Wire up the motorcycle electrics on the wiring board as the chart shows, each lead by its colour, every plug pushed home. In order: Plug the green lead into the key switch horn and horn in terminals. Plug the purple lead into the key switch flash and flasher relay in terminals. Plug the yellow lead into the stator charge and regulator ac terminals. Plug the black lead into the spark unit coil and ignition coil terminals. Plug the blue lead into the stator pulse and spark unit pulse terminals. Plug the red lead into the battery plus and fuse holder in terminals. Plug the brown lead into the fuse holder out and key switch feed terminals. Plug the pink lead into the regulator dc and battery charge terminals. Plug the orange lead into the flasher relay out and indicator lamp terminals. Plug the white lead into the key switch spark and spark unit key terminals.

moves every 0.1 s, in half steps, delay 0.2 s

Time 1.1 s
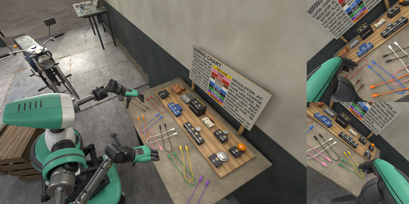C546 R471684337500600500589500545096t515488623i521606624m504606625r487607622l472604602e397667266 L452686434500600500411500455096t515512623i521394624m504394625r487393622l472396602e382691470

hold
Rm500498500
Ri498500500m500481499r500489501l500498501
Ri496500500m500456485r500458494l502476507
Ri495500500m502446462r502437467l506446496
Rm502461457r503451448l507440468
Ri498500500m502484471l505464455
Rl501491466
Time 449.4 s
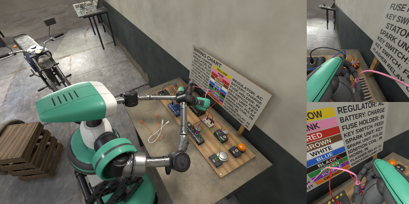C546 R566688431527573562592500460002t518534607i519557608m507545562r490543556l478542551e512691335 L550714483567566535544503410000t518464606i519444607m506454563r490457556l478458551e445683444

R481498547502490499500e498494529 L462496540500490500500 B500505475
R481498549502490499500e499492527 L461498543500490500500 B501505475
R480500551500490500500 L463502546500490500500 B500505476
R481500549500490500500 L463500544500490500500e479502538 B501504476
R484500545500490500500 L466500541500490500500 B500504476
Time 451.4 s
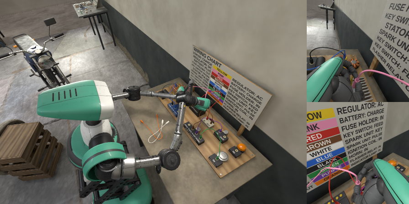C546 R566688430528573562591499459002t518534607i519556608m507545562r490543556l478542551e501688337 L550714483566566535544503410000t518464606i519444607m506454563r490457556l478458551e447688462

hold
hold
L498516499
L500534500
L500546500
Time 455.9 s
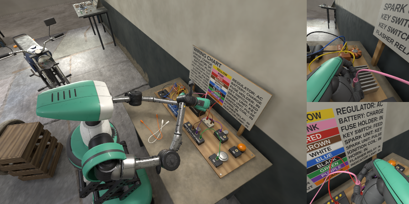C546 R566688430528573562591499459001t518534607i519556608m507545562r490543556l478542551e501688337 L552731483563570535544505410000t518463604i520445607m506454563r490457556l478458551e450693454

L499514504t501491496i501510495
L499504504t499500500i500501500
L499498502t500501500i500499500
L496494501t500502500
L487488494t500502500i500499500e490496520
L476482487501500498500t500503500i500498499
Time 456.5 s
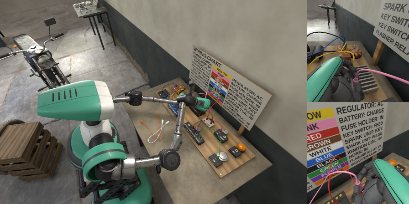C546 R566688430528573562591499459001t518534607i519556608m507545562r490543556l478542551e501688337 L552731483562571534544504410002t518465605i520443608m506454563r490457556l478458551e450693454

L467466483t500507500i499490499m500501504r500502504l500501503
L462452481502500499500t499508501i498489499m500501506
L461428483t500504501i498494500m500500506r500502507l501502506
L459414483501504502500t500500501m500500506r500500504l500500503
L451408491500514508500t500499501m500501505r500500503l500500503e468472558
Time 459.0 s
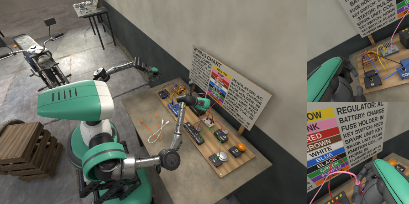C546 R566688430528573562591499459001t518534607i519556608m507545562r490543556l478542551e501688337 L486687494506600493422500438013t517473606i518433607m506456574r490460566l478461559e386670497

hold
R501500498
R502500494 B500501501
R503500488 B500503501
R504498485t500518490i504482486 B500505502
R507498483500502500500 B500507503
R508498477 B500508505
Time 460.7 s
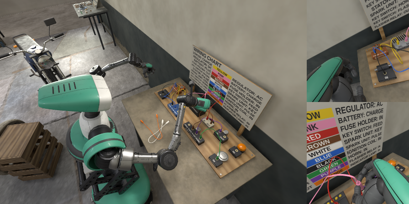C546 R566688430529573562591499459001t516534607i519555607m507545562r490544555l478542550e498691339 L474687510506600493425500434013t517473606i518433607m506456574r490460566l478461559e373670509

R519498445500504500500 B501518509
R519500445 B501518509
R520498448500504500500 B500517509
R520500448500504500500 B500517509
R518500447500504500500 B500517509
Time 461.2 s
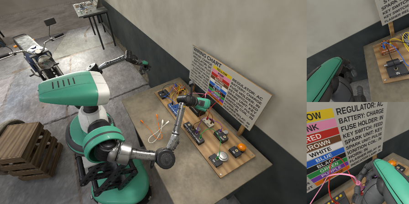C546 R566688430528573563591499459001t517534607i519555607m507545563r490544555l478542550e495691341 L466687521506600493427500431013t517473606i518433607m506456574r490460566l478461559e365670516

R518498449 B500517508
R519500453498504499500e497494464 B500516508
R516498455 B500515508
R515500459500504500500 B500514507
R515500460 B500513506
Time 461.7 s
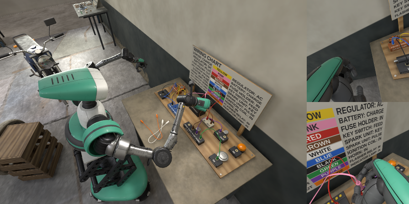C546 R566688430529573562591499459001t517534607i519555607m507545563r490544555l478542550e492691342 L458687531507600494429500429013t517473606i518433607m506456574r490460566l478461559e358670523

R512498464 B500511506
R510498470500502500500 B500510505
R509500473 B500508504
R508500479 B500507503
R507500483 B500505503
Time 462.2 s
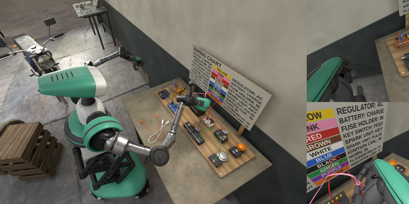C546 R566688430529573562591499459001t517534607i519555607m507545563r490544555l478542550e489691344 L453687537507600494431500428013t517473606i518433607m506456574r490460566l478461559e352670527

R506498487t502508496i502492495l500500501 B500504502
hold
R501500496
hold
hold
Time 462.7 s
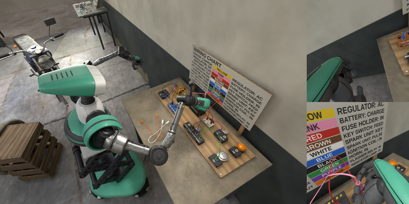C546 R566688430528573562592499460001t517534607i520555607m507545563r490544555l478542551e488691344 L451687539507600494431500428013t517473606i518433607m506456574r490460566l478461559e351670529

hold
hold
R495502509500508500500
R491506516500516500500
R483510531502526501500t502509496
R479510540502534501500
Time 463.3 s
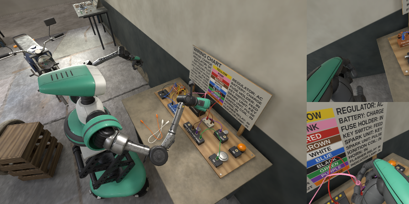C546 R566688430529573562591499458001t517534607i520555607m507545563r490544555l478542551e488691345 L451687538507600494431500428013t517473606i518433607m506456574r490460566l478461559e351670529

R475514547500540500500t502511495i500491494
R476516550500542500500t502513494i501489493
R476516550502542501500t502515492i503488492
R474514549502542501500t502513493i503488493
R474514549500544500500t502511494i502490494
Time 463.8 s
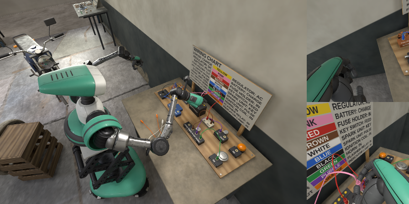C546 R561692441548572550572500431001t518534607i519555607m507545563r490544555l478542551e489693364 L451687539507600494431500428013t517473606i518433607m506456574r490460566l478461559e351670529

R476516550500544500500t501508497i501493496e488482596
R480520551500542500500
R489528549502538501500t501508496
R503542544502530501500
R516552533500520500500t501509495i502491495
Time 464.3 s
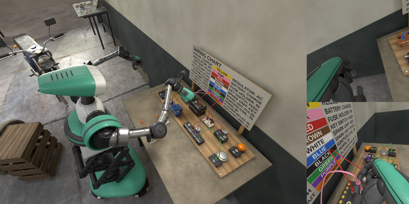C546 R556696451562572532545501411001t518534607i519556607m507545563r490544555l478542551e487690384 L451687539507600494431500428013t517473606i518433607m506456574r490460566l478461559e351670529

R521552522t501511494i502490494
R523544515t501513493i502488493
R518532509t502515492i503487491
R513520506t502516491i503485490
R507510504t502515492i501486491
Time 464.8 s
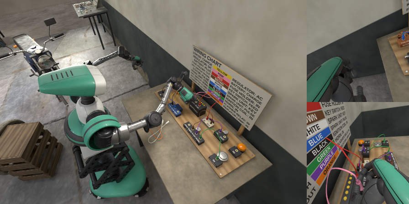C546 R560709459566572522531501405001t518535606i520556607m507545563r490544555l478542551e480687400 L451687539507600494431500428013t517473606i518433607m506456574r490460566l478461559e351670529

Rt502511495i502490494m500500499l500500499
Rt501507497i501493496
hold
Rl501500500
Rm500500501l501500501
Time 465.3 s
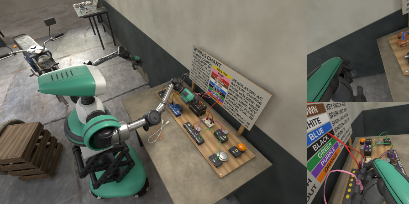C546 R562711460566572523531501405001t518535606i519556607m507545562r490544555l478542550e479687401 L451687539507600494431500428013t517473606i518433607m506456574r490460566l478461559e351670529

R506504502497500497500
R515510504489500495500
R517512505489500495500
R510510503492500498500t501509496i502492496
R502506501t501510495i502491495
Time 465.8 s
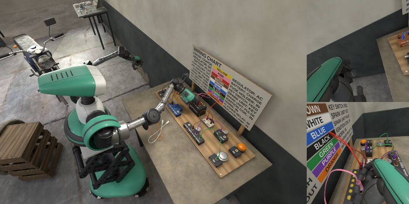C546 R564712460567572519531496405001t518534606i519556607m507545563r490544555l478542551e478686403 L451687538507600494431500428013t517473606i518433607m506456574r490460566l478461559e351670529

R500506500t500511495i502490495
R500508500e502496499
R498510499e504496499
R500508500e503496497
Rt502512494i501489494
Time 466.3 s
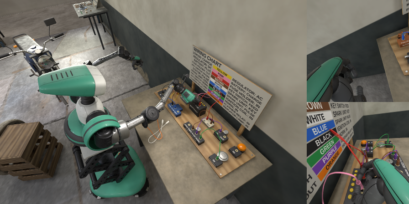C546 R564714460568571518531494405001t517535606i520556607m507545563r490544555l478542551e477684406 L451687538507600494431500428013t517473606i518433607m506456574r490460566l478461559e351670529

R501506498t502514493i501487493
Rt502515492i503486492
Rt502517490i503484490
Rt503519489i504483489
hold
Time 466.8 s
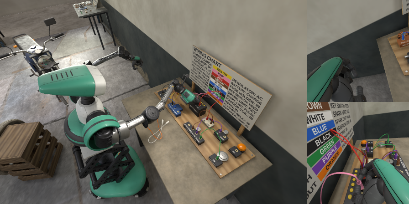C546 R564714460568571518531494405000t517535605i519555607m507545563r490544555l478542551e477684405 L451687538507600494431500428013t517473606i518433607m506456574r490460566l478461559e351670529

Rt503518490
hold
R500500500
R500494500
R500490500
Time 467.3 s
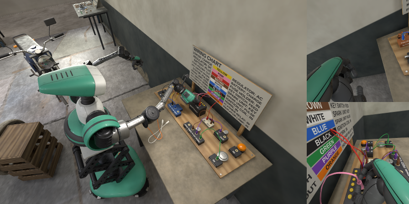C546 R564714460568571518531494405000t517536605i519555607m507545563r490544555l478542551e477684405 L451687538507600494431500428013t517473606i518433607m506456574r490460566l478461559e351670529

R500486500t503514493i503486492
R500488500t502510496i502490495m500500499l500500499
Rt502508497i502492496
hold
Ri501491495l500500501
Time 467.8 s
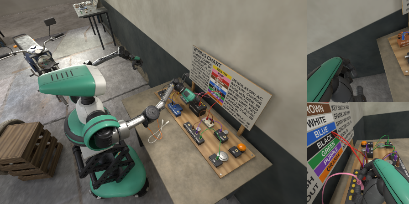C546 R564712461567572518531494405000t517535606i519555608m507545562r490544555l478542550e478683405 L451687538507600494431500428013t517473606i518433607m506456574r490460566l478461559e351670529

hold
hold
hold
R500502500506500500500
R502504501510500501500
